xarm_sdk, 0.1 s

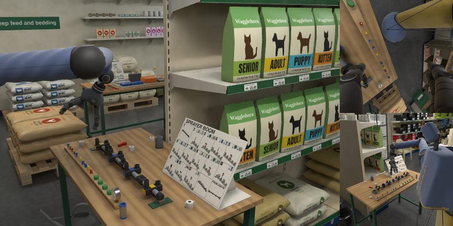R 415 -511 1125, -8 57 -82, -36 75 56, 152, tips 0 -92 177, 15 90 178, -15 90 178. Base. Camera -946 -1317 1584, 93 23 -28, 24 -97 -1
arm.set_servo_cartesian([415.3, -511.3, 1124.7, 145.7, 8.6, -159.8])
arm.set_gripper_position(850)
arm.move_thumb(0.0, -91.8, 176.7)
arm.move_index(15.2, 90.2, 178.2)
arm.move_middle(-15.2, 90.2, 178.2)
base.move(0.0, 0.0, 0.0)

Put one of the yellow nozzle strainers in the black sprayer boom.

arm.set_servo_cartesian([430.4, -486.4, 1104.7, 145.7, 9.0, -158.2])
arm.move_thumb(0.0, -91.7, 176.7)
arm.move_index(15.2, 90.1, 178.2)
arm.move_middle(-15.2, 90.1, 178.2)
